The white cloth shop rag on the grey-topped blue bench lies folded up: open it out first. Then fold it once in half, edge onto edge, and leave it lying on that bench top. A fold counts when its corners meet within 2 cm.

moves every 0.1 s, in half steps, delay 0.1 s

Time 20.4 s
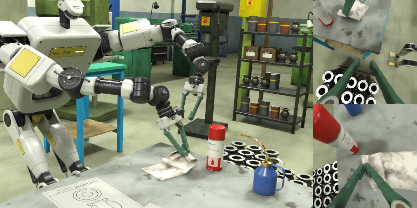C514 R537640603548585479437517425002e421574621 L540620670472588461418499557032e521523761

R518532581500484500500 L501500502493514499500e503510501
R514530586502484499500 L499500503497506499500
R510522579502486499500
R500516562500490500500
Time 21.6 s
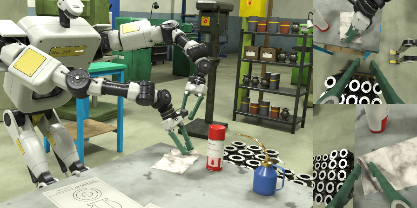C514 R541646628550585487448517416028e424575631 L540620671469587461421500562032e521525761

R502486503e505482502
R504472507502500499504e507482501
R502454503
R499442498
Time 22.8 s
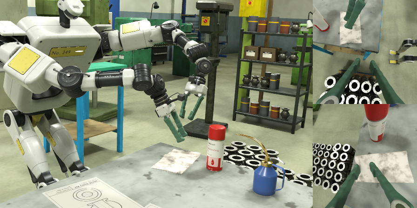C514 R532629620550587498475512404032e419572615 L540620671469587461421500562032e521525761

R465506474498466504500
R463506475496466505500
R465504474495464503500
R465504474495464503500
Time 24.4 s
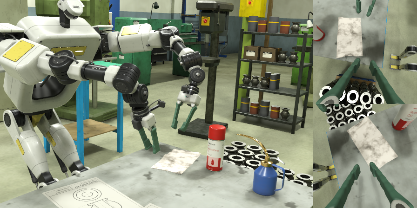C514 R502634598526592528570501428032e418552605 L530629649470587460419498559032e519533744

R489500493497490502500 L492508477
R490498490498490504500 L491508480
R491498489499490503500 L490508478
R492500491499490503500e497492495 L490508478500498500500e493496479
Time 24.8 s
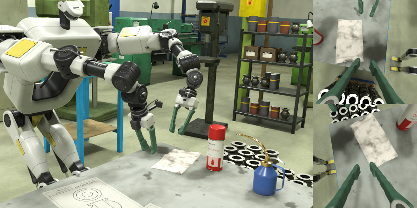C514 R499634596524593528575500434032e421550608 L527631644470587460419498558032e519537740

R491496492499490503500e484488484 L492504477e489486476
R482504489500486504500 L488506470
R480510488498482505500 L480518465500498500500
R489506493499486507500e492492493 L490512474e491510475
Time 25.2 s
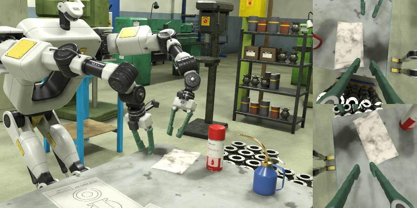C514 R496634594522594527580499440032e420549608 L525633639470587460418499558032e517536736

Re494492497 Le493498488
R499500498e498494504 L500500500
Re498494505
R500500500500500500500 L500500500
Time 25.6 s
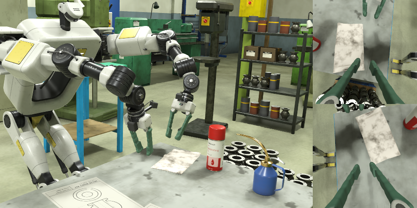C514 R495634593520594527582499443032e419549606 L524633636471587460418499557032e516537733

hold
hold
R502500499
R505498497499502498500
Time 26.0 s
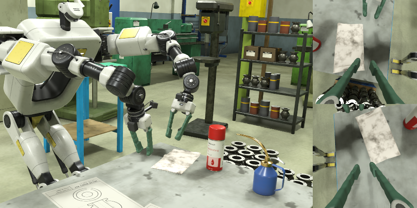C514 R495634593520594527582499443032e419549606 L524633636471587460418499557032e516537733

R510496494498502497500
R517496490495502496500
R524494486494502494500
R531490485492504491500
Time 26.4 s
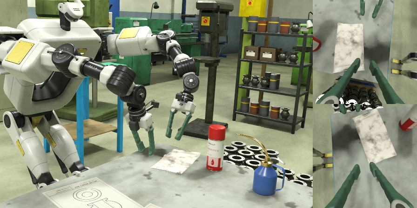C514 R499633591524594524581494442032e419549606 L524633636471587460418499557032e516537733

R536488482491504489500
R541488484490502487500
R547486485489502485500
R550486488491502484500e498512497
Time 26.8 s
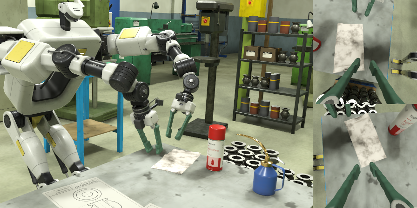C514 R506631588531593518579485441032e419549606 L524633636471587460418499557032e516537733

R552486494490498483500e502510499
R554484502490496483500e501510497
R554486511492494482500e499512494
R552492519495490482500e494510494
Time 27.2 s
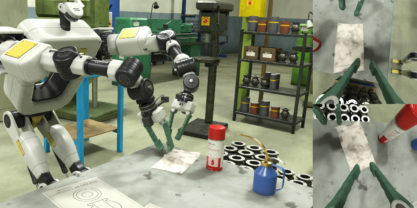C514 R517628588542590512578472444032e419551606 L524633636471587460418499557032e516537733

R548494528496488484500e493508492
R538496534498490488500e494508490
R530488529501494490500e492498491
R518486520505498493500e496492489
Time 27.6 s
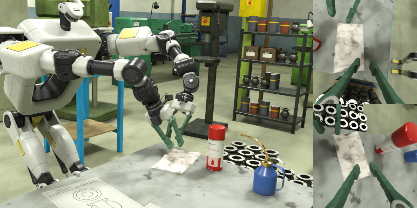C514 R527626595550585514578462451032e418552605 L524633636471587459418499557032e516537733

R508488514505500497500e494486490
R500490512507500501500e495482491
R493496511506502503500e497480490
R487500510507502508500e494480494
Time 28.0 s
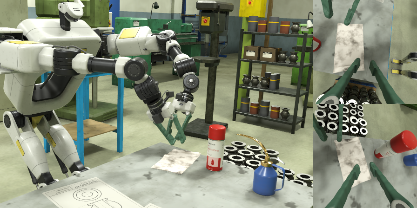C514 R527624598550585518578464449032e417549603 L524633636471587460418499557032e516537733

R482504508508502509500e495480496
R473512506509502511500e496484493
R471508502509502511500e492478491
R464516502508502514500e496484493
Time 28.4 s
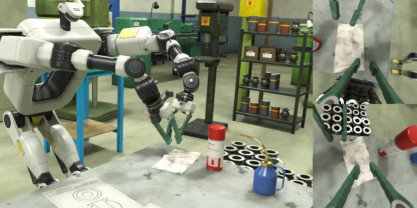C514 R522626599544587522580474445032e416544601 L524633636471587460418499557032e516537733

R461514497506502515500e496482493
R458516494505504518500e496482498
R458516494505504518500e497484499
R459516493504504516500e496488498
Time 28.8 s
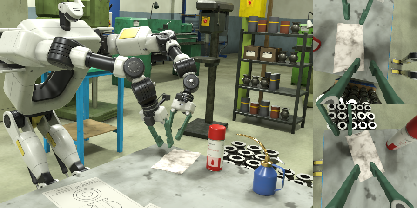C514 R514628598535590525580485443032e415541600 L524633636471587460418499557032e516537733

R462512489504504516500e496486498
R462510489503504514500e498490497
R465510490502504512500e496492498
R472506491503504510500e496492498
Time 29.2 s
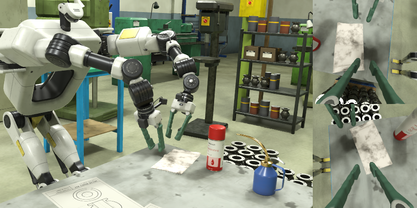C514 R505631596525593526579496439032e414538599 L524633636471587459418499557032e516537733

R476510495503504510500e500494500
R484504495502502508500
R489502497
hold
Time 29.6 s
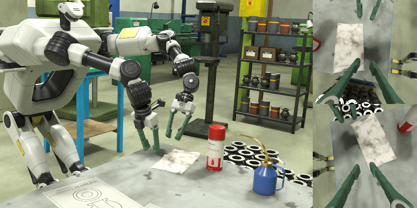C514 R501633595520594528578501438032e414537599 L524633636471587460418499557032e516537733

hold
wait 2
R500498500
L500498500
R500498500e499500498 Le502504503
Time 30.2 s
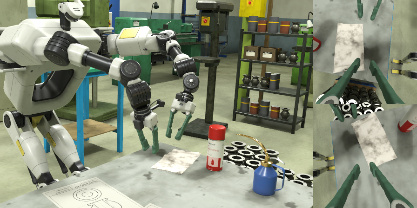C514 R501633595520594528579501438032e414537598 L524633636471587460418499557032e516537733

Re497504495 Le503508505
Re496506493 Le506510506
R502496499e496506493 Le504510507
Re496506493 Le504510507
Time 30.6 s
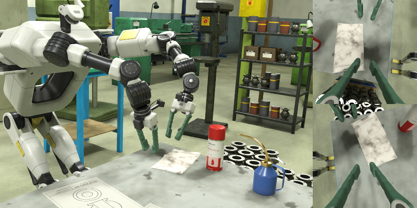C514 R501633595520594528579501438032e413538597 L524633636471587459418499557032e517539735

Re496508493 Le506512506
Re496508493 Le504512507
Re496510493 Le506514506
Re496512493 Le506516506
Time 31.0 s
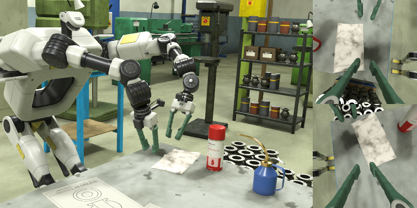C514 R501632595520594528578501438032e412539596 L524633636471587459418499557032e518541736

R500500500e497512495 Le506514506
R500502500e498510497 L500500500e503512505
Re498508497 Le502510503
L500502500
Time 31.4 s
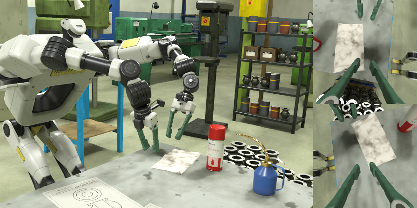C514 R501633595520594528578501438032e411542594 L524633636471587459418499557032e519545737

L500502500
R500500500
hold
hold
